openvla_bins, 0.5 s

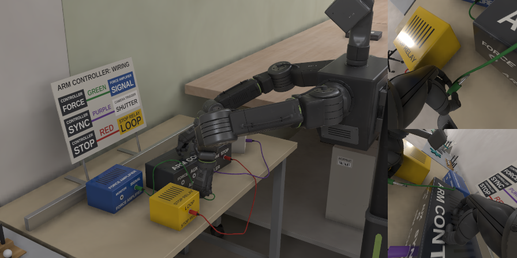R -28 103 1857, -11 94 33, -89 6 -45, 13, tips 14 21 90, 14 58 92, 5 37 63, -8 33 55, -18 33 50. L 43 225 1728, 32 64 70, 54 -73 42, 3, tips 15 -28 91, 15 -49 91, 6 -38 53, -8 -37 46, -18 -35 42. Base. Camera 1736, -1 -92 -39

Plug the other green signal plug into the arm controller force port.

128 128 128 128 128 128 57 128 127 128 128 128 128 128 128 128 128 128 128 128 128 128 108 122 144 119 141 122 0 128 128 128 128 128 128 128 128 128 128 128 128 128 128 128 128 128 128
